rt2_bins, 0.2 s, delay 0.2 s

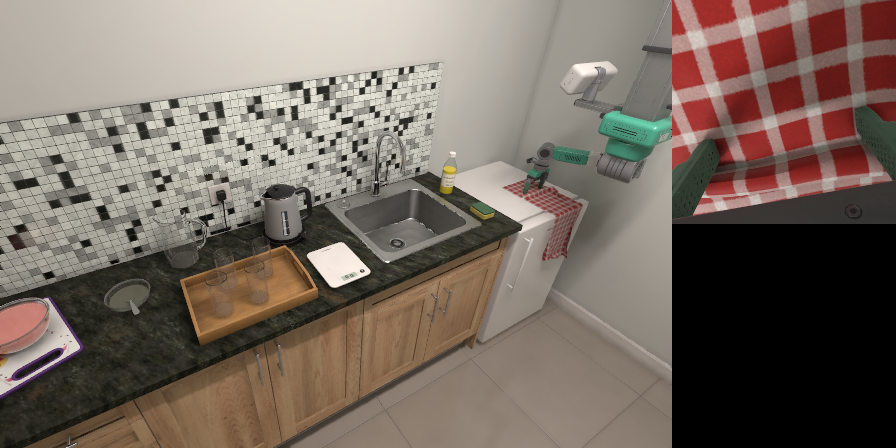R 415 -222 864, 1 0 -100, -2 -100 0, 110. Base. Camera -566 1566 1837, 72 -41 -57, -50 -87 -1

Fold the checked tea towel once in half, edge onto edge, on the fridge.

0 98 129 128 128 128 129 0 128 128 128
